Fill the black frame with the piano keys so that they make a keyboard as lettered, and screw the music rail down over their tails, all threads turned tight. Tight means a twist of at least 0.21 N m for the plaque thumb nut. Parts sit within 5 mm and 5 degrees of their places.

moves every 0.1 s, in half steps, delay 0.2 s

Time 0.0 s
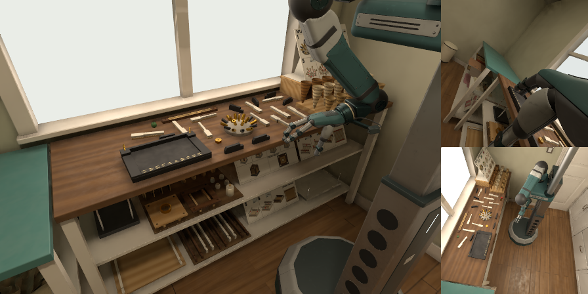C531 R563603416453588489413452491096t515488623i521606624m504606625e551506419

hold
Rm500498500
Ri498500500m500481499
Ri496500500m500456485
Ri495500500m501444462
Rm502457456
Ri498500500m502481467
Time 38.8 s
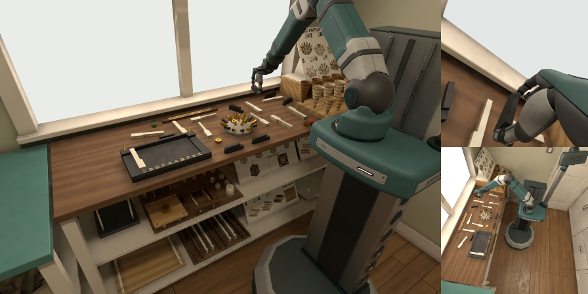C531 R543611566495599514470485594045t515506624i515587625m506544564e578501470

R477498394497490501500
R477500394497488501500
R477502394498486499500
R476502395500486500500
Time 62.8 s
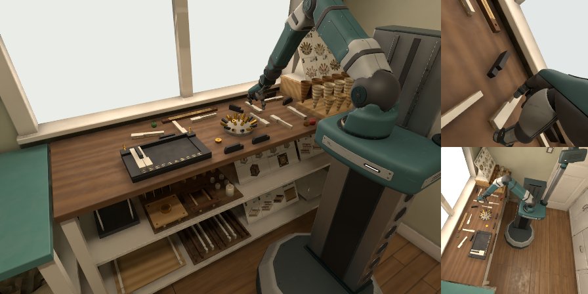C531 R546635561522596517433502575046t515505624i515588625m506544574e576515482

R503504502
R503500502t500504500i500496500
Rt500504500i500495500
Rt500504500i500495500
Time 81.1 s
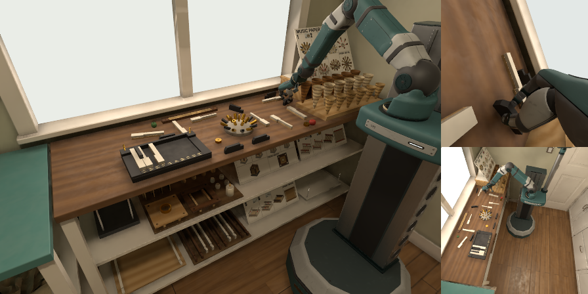C531 R589636588524594525427500569003t515533624i516559626m506543574e620515509

Rt501507498i501492497m500500498
Rt501510497i502489496m500500497
R500496500t501510497m500500497
R500476500t501511497m500500497
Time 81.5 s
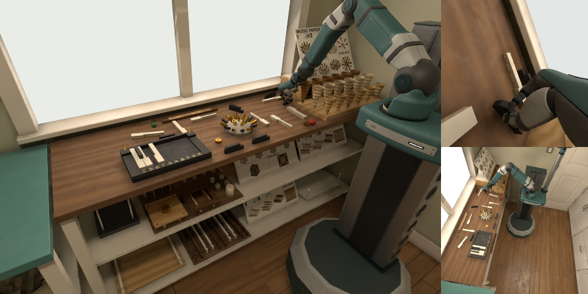C531 R589636588524594525427500569001t515534624i516557625m506544573e620515509

R497450498m500500497
R486424491500498500500m500500497
R472410480500494500500
R451420462500490500500m500500497
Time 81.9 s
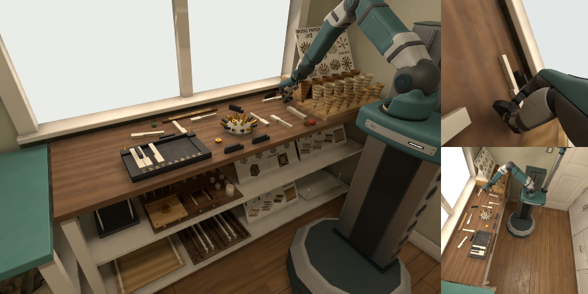C531 R589629588524594525427500568001t515534624i516557625m506544570e621509505

R431438447500484500500
R419458442498482499500
R412474437498482499500m500500497
R408484435499480502500
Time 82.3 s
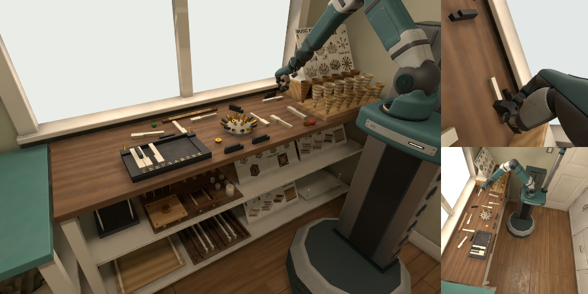C531 R577613579521594528421500561001t515534624i516557625m506544567e618499494

R408492433499480502500
R407498430499480502500m500501498
R407500430500480500500
R406500431500480500500
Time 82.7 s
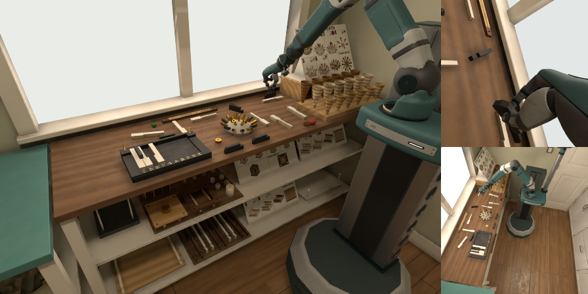C531 R557610566517594530413500549001t515534624i516557625m507544564e612497488

R406500431498480499500
R406500431498480499500
R406500431499480502500
R407500430499482502500
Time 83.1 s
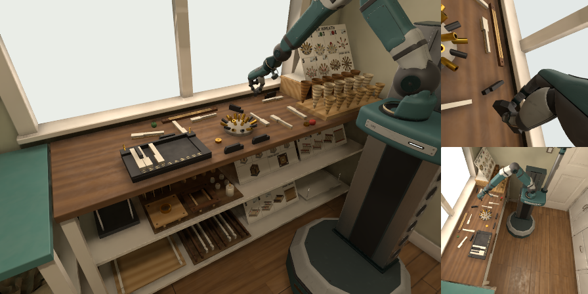C531 R538610551512594532406501535001t515534624i516557625m507545563e604499482

R407500430499482502500
R407500430499480502500
R407500430500482500500
R409500431499482502500
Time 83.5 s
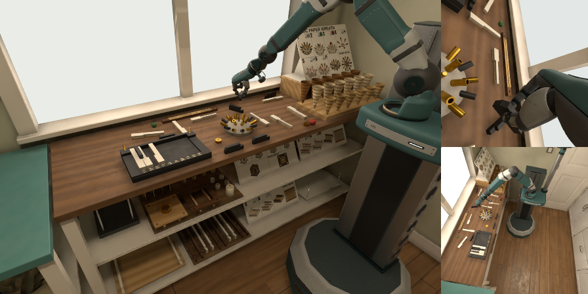C531 R518610537507594532402500521001t515534624i516557625m507545563e596502478

R409500431499482502500
R409504431500484500500
R412512433499484502500
R423538442499486502500
